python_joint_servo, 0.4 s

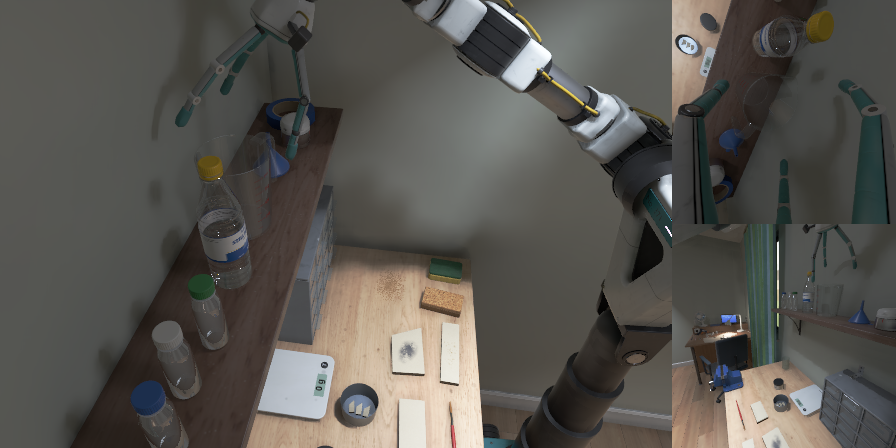R joints 122 3 -80 24 -90 93 -149, 744 9 725, 48 15 -86, 87 -16 46, 175, tips 0 -96 200, 83 48 200, -83 48 200. Torso joints 544. Base. Camera 538 643 1089, 6 -75 -66, -100 -8 0
arm.servo_j([2.132, 0.050, -1.403, 0.419, -1.566, 1.628, -2.606])
arm.gripper.move(0.175)
arm.move_thumb(0.000, -0.096, 0.200)
arm.move_index(0.083, 0.048, 0.200)
arm.move_middle(-0.083, 0.048, 0.200)
torso.move(0.544)
base.move(0.000, 0.000, 0.000)

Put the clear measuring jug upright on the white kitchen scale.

arm.servo_j([2.068, 0.074, -1.411, 0.513, -1.574, 1.570, -2.553])
